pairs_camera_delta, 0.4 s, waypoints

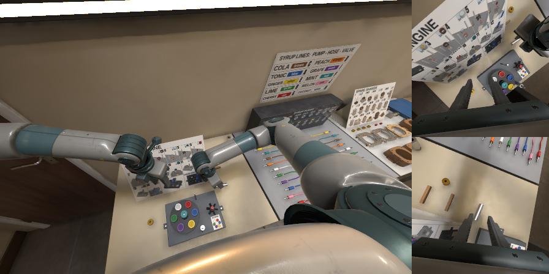R 70 245 742, 34 56 76, 44 62 -65, 42. L -187 193 581, 7 61 79, 97 15 -21, 48. Base. Camera 811, 0 -65 -76

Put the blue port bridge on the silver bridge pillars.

R: position x=+13 y=+12 z=+29 rotation rx=+6.7 ry=+12.2 rz=+8.7 | L: position x=+0 y=+0 z=+0 | base forward=+0 left=+0 turn_left=+0.0
